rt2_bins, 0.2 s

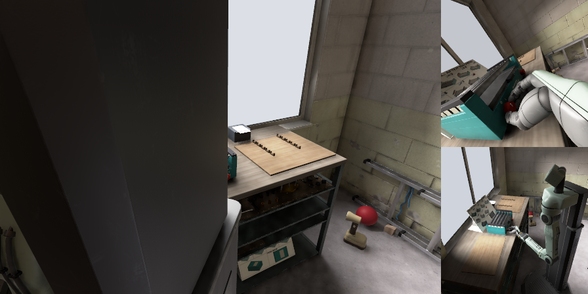R 163 -524 32, 60 -72 -34, -76 -65 6, 21, tips 20 34 148, 31 76 151, 8 72 150, -14 52 67. Base. Camera -248 176 633, 30 -85 -44, -94 -33 -1

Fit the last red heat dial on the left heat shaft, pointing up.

0 130 127 128 125 132 128 243 128 128 128 128 128 128 128 128 128 128 128 128 128 128 128
